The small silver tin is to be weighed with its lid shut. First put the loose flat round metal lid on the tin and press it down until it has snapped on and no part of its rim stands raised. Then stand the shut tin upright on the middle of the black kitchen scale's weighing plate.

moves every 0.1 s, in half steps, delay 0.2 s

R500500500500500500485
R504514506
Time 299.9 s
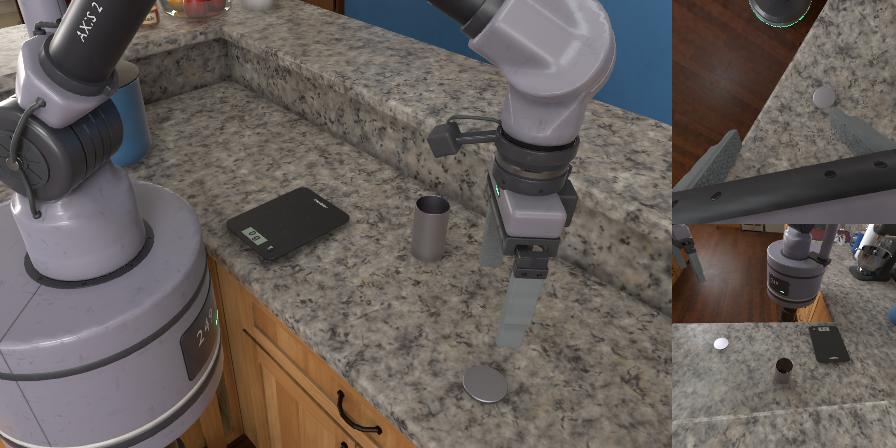C536 R544607361500600501507499600110e473507379

R510534514
R514558525
R520576533
R522586538
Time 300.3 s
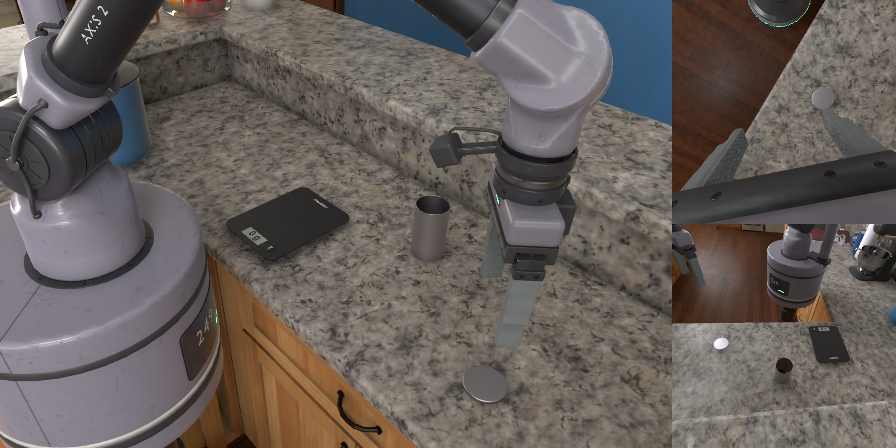C536 R545612363500600501507499600095e475509379

R524590539
R524594539
R519596541
R516596542
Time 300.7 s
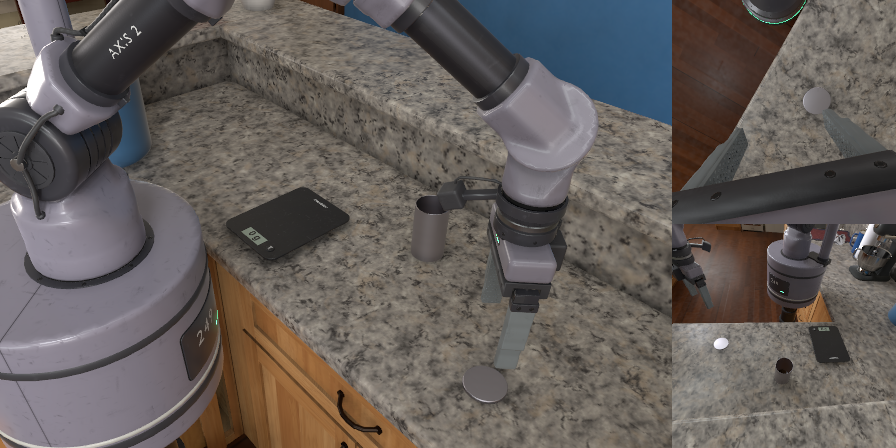C536 R550631371499600501507499600095e484517381

R516594542
R518592543
R520588544
R519576539
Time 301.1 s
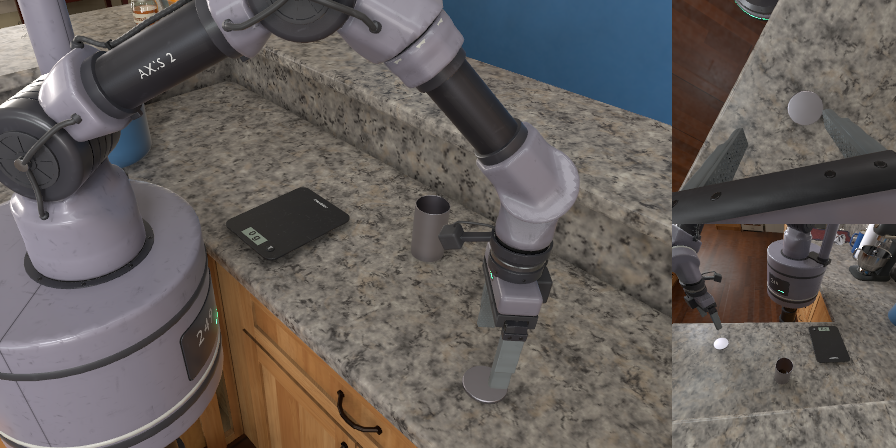C536 R553652380499600501507499600095e494530385

R517560530
R511538517
hold
hold
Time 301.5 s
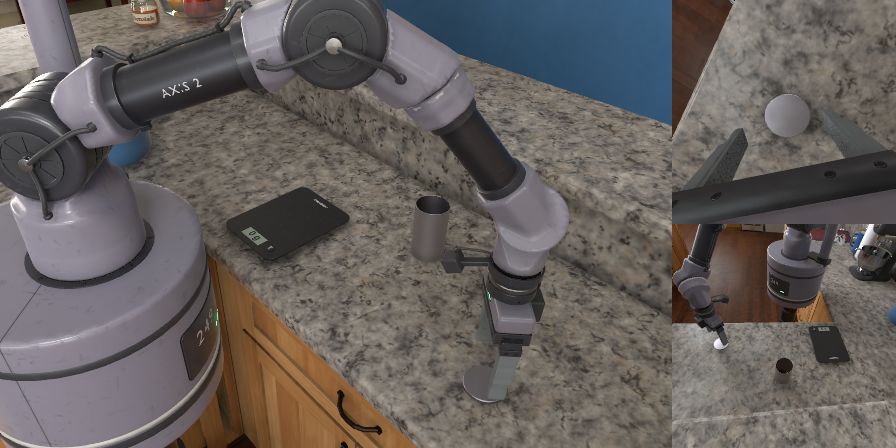C536 R557668387499600501507499600095e501542389

hold
R500500500
R499504502
R499522502
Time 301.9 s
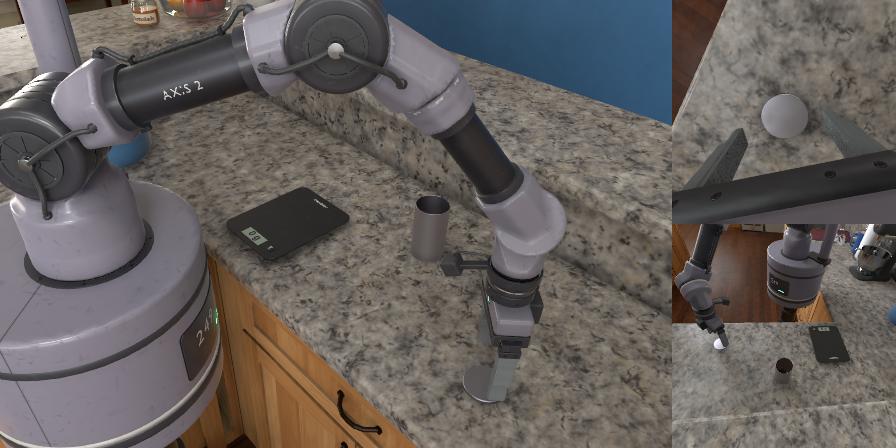C536 R557668388500600501507499600095e501544390

R499538504
R499546504
R501542503
R502526501
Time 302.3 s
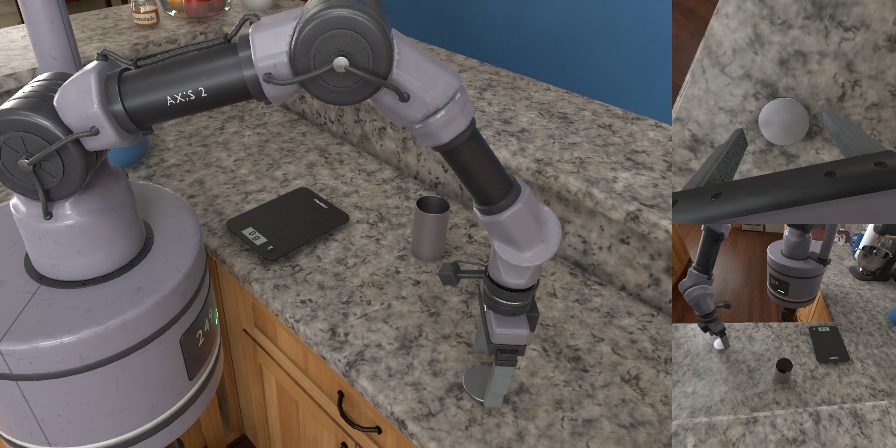C536 R557674388500600501507499600095e502547390

R500512500
R500504500
hold
hold
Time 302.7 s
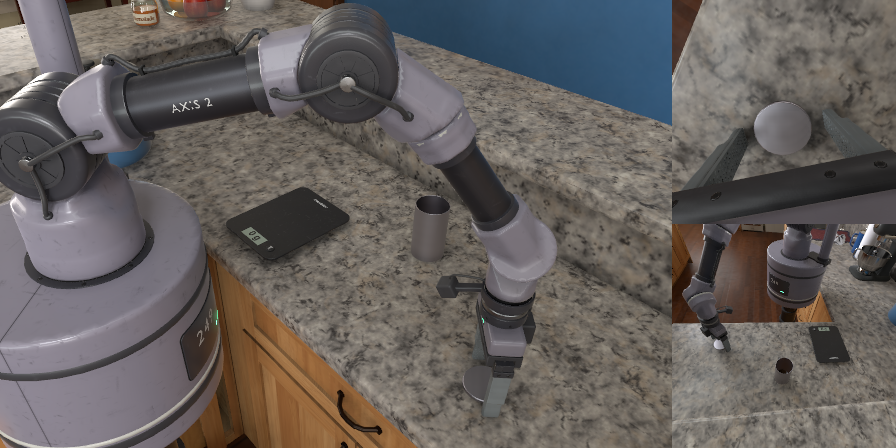C536 R557679389500600501507499600095e504552390

R500500500500500500460
R500500500500500500460
R502500501500500500460
hold
R500500500500500500460
R498500499500500500460
R500500500500500500490
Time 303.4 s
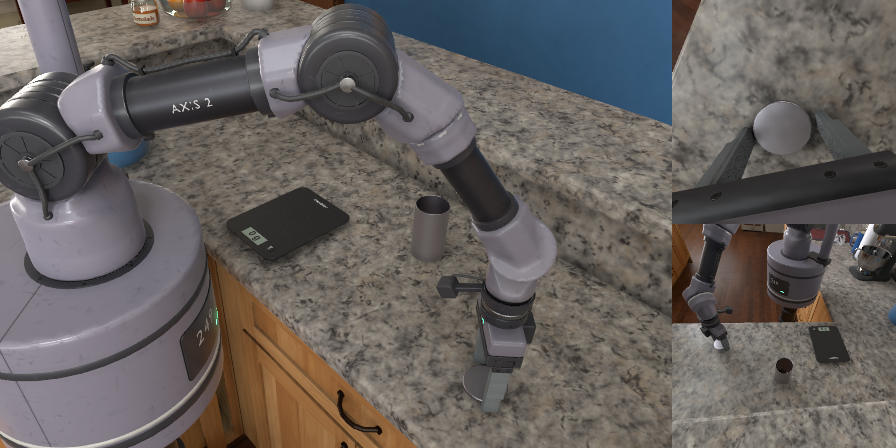C536 R557679389500600501507499600068e504552390

R500500500500500500490
R500500500500500500490
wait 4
R498476506
R495450513
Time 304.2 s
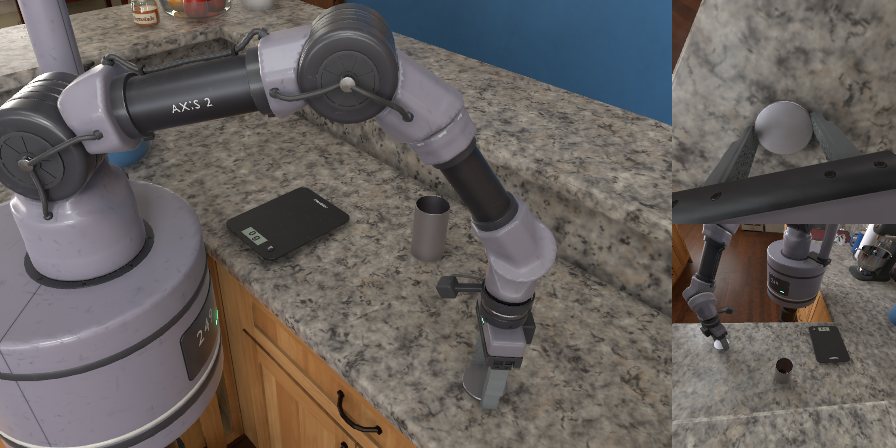C536 R557679389500600501507499600067e504552390

R493434540
R494432566
R496436584
R495442592
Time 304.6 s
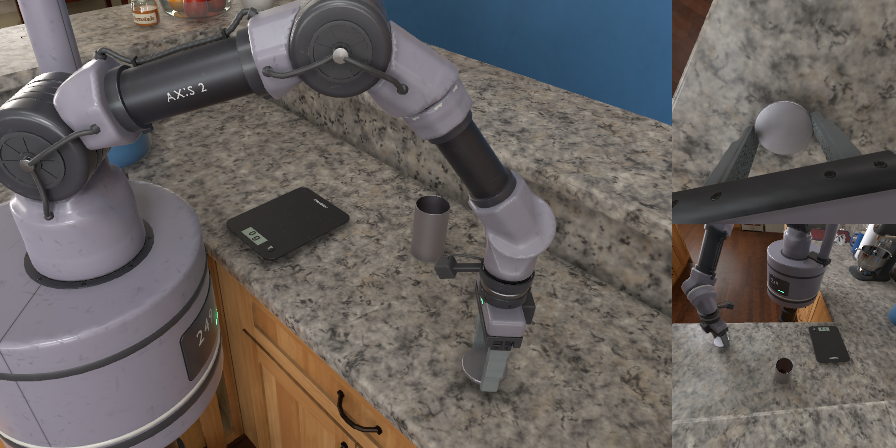C536 R557670393501600501507499600067e501544393

R494448594
R494454594
R493458598
R492462602
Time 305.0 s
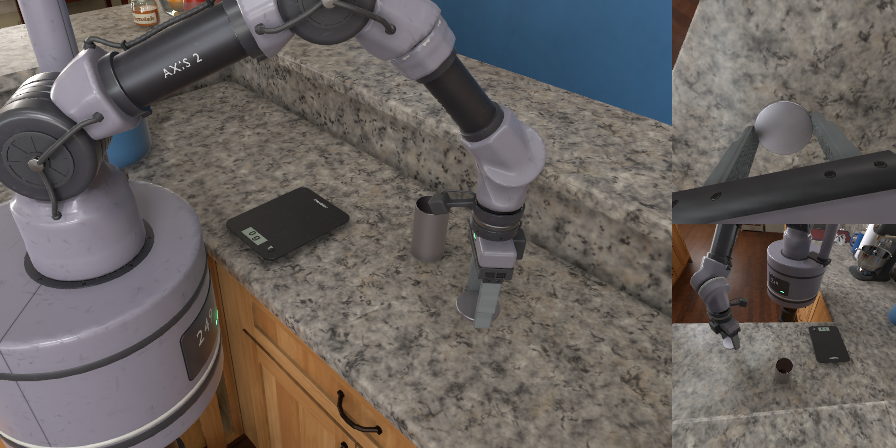C536 R556657412501600500507500600067e497535403

R493466604
R493472604
R490480601
R487486598
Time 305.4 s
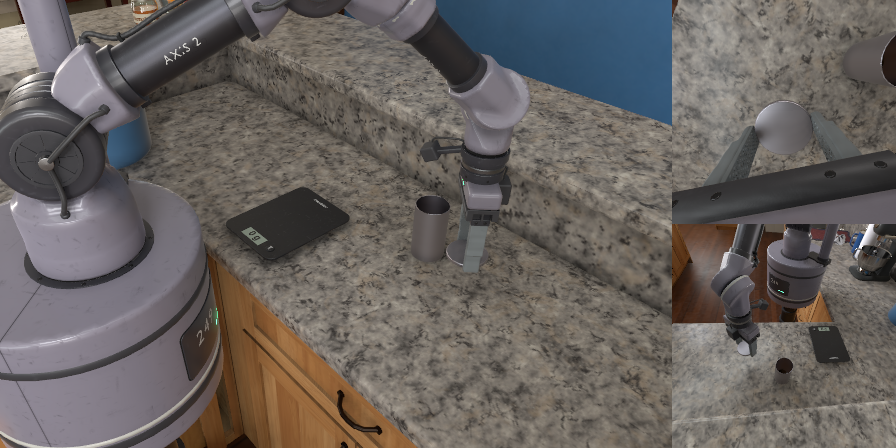C536 R554649434501600500507500600067e493533415

R491490582
R498494561
R501500532
hold
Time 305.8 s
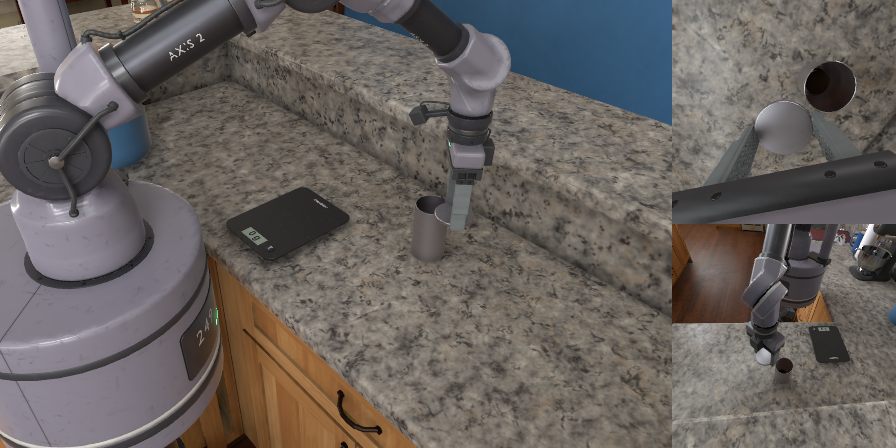C536 R552645454500600500507500600067e490535425

R500500500
hold
R499500504
R490502520
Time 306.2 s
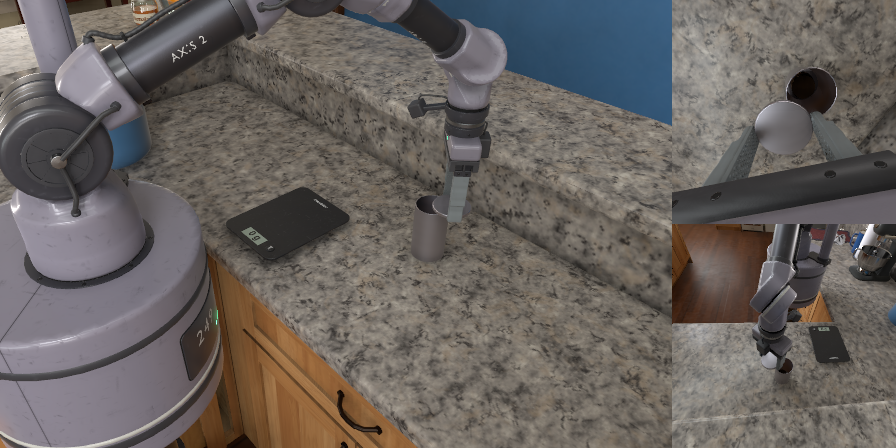C536 R552645458500600501507499600067e490537427

R479504539
R473508550
R474512546
R484518530
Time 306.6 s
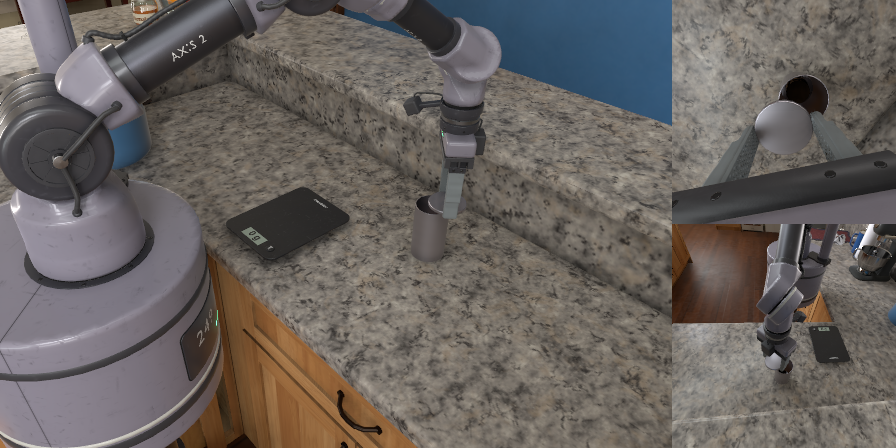C536 R550645463500600501507499600067e489537430

R493522512
R499520502
R500516500
R500514500
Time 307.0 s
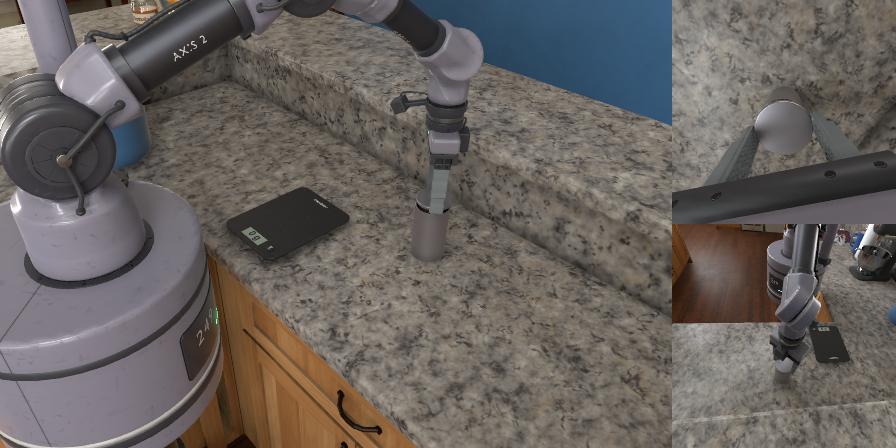C536 R546649470500600501507499600067e488539434

R501516498
R501520498
R503524499
R503524499
